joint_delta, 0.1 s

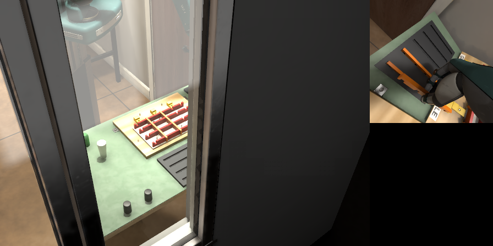R joints -18 63 95 4 -42, 558 155 73, -5 -44 -90, 54 74 -40, 4, tips 13 28 126, 22 45 118, 4 49 120. Torso joints 838. Base. Camera 1104 -1374 1257, -29 69 -66, 92 39 1

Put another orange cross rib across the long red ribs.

R554482544490445496t500505499i500498499m500499499 B500500500
